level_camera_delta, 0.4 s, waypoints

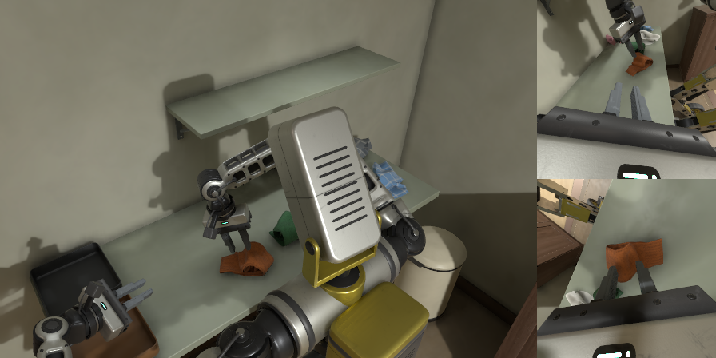R -75 827 806, 28 96 -2, -96 28 5, 33. L -277 776 624, 59 28 76, 65 40 -64, 17. Base. Camera 917, 0 60 80, 100 0 0

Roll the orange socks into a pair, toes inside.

R533498501504510552502 L500500500
